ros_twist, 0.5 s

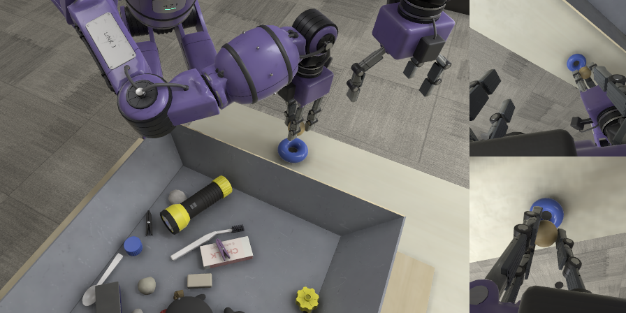R 476 218 105, 0 -1 -100, -95 -31 0, 29. L 592 326 279, 0 0 -100, 0 -100 0, 128. Camera 1014 -107 756, -59 19 -79, 30 96 1

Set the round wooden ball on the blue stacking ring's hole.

right_twist: {linear: {x: -0.008, y: 0.008, z: -0.117}, angular: {x: 0.00, y: 0.00, z: 0.00}}
right_gripper: {position: 0.019}
left_twist: {linear: {x: 0.000, y: 0.000, z: 0.000}, angular: {x: 0.00, y: 0.00, z: 0.00}}
left_gripper: {position: 0.128}
